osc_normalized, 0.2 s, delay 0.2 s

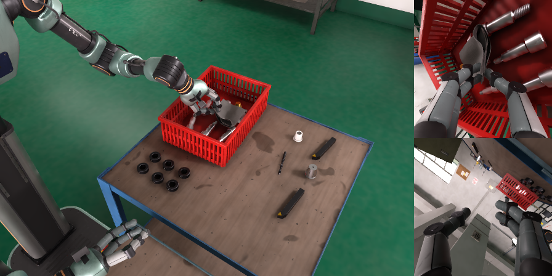R 634 -8 1108, 24 97 0, -76 19 -62, 45, tips 0 -31 146, 12 30 147, -12 31 147. L 509 492 1041, 33 50 -80, -44 -67 -60, 1, tips 0 11 147, 12 -9 148, -12 -7 148. Camera 964 -227 1788, -38 57 -72, 83 55 0

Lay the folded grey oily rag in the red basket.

[0.000, 0.000, 0.000, 0.000, 0.000, 0.000, 0.28, 0.000, 0.000, 0.000, 0.000, 0.000, 0.000, 0.000, 0.000, 0.000, -0.024, -0.037, -0.073, -0.027, 0.026, 0.004, 1.00, 0.000, 0.000, 0.000, 0.000, 0.000, 0.000, 0.000, 0.000, 0.000]
